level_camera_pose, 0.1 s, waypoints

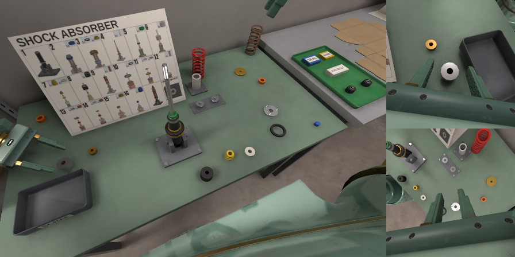R 195 185 478, -34 94 2, 10 1 99, 28. L -426 484 206, 69 72 -6, -10 1 -100, 64. Camera 544, 0 84 55, 100 0 0
R549546369466594502510501599028 L393621302569572494490501400064

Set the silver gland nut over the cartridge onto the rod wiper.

R549546370 L394628301569572494489501401064
